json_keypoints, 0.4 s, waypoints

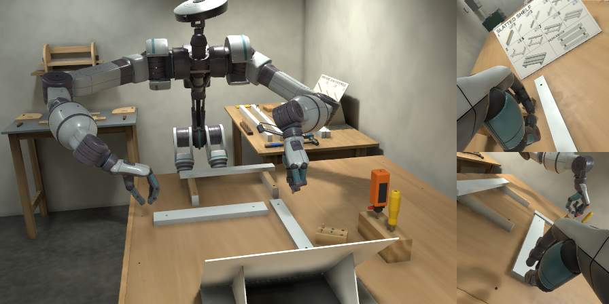R 739 -271 879, 0 20 -98, 0 98 20, 8, tips 22 44 154, 30 73 155, 6 72 154. L 890 212 928, 1 1 -100, -100 -6 -1, 0, tips 24 -45 132, 28 -68 135, 9 -55 78. Base. Camera 2153 -198 1496, -94 15 -31, 16 99 -3
{"right": {"points": [738.2, -294.5, 997.0, 738.6, -284.6, 876.6, 738.6, -257.1, 882.1], "thumb": [21.5, 44.0, 153.6], "index": [30.0, 72.6, 155.0], "middle": [5.9, 72.2, 154.1]}, "left": {"points": [889.2, 211.4, 1047.6, 880.3, 211.6, 927.6, 900.2, 212.9, 927.7], "thumb": [23.9, -44.8, 132.4], "index": [27.8, -67.7, 134.8], "middle": [8.5, -55.3, 78.5]}, "base": [0.0, 0.0, 0.000]}

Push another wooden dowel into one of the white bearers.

{"right": {"points": [738.3, -294.3, 996.4, 738.6, -284.5, 875.9, 738.6, -256.9, 881.5], "thumb": [21.4, 44.1, 153.7], "index": [30.0, 72.7, 155.0], "middle": [5.9, 71.6, 154.1]}, "left": {"points": [805.6, 112.0, 1043.9, 796.2, 115.8, 923.9, 814.9, 107.5, 924.0], "thumb": [24.3, -49.2, 130.6], "index": [27.8, -63.2, 132.8], "middle": [8.5, -55.3, 78.4]}, "base": [-0.1, -0.2, 0.000]}
